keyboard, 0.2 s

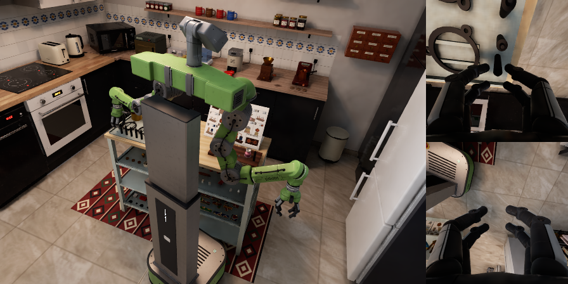R 418 1017 876, -2 100 -10, 98 0 -18, 31, tips 18 -24 147, 18 23 146, -18 24 147, -18 -24 146. L -612 1037 1624, -10 99 3, -27 0 -96, 25, tips 19 20 147, 18 -21 146, -18 -21 147, -18 20 146. Base. Camera 1109, 3 58 82, 100 -6 0

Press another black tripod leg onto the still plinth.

R> x1 L> x1 thumb 0 -2 0 index 0 1 0 middle 0 1 0
